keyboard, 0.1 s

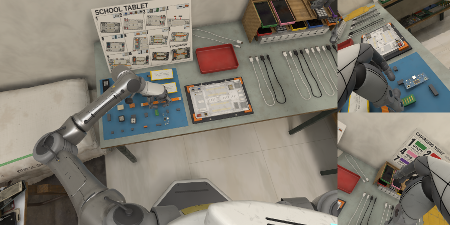R 429 490 460, 0 100 0, -6 0 100, 104, tips 9 -10 133, 25 112 135, 7 113 135, -11 113 131. L -50 909 378, 10 97 -23, -98 6 -17, 8, tips 17 -33 122, 18 -69 124, 6 -47 80, -11 -43 71. Base. Camera 956, -1 93 36, 100 1 0

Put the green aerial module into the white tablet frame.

L> a5 f2 s1
